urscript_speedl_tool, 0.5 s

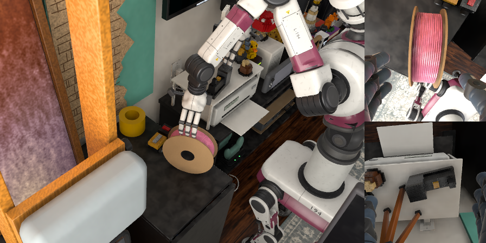R 288 882 1282, 0 100 0, -67 0 -74, 126, tips 0 -75 145, 23 74 147, 0 74 147, -23 74 147. L 111 957 959, 0 100 0, 30 0 95, 92, tips 0 56 145, 23 -54 147, 0 -54 147, -23 -54 147. Camera 1206, 6 71 71, 100 -8 0

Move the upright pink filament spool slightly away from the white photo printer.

speedl(in_tool([0.000, 0.000, 0.000, 0.00, 0.00, 0.00]), a=5) # right
rq_move(0) # right
set_thumb([0.000, 0.000, 0.000]) # right
set_index([0.000, 0.000, 0.000]) # right
set_middle([0.000, 0.000, 0.000]) # right
set_ring([0.000, 0.000, 0.000]) # right
speedl(in_tool([-0.003, 0.001, 0.132, -0.02, 0.01, 0.02]), a=5) # left
rq_move(98) # left
set_thumb([0.000, 0.000, 0.000]) # left
set_index([0.000, 0.010, 0.001]) # left
set_middle([0.000, 0.010, 0.001]) # left
set_ring([0.000, 0.010, 0.001]) # left
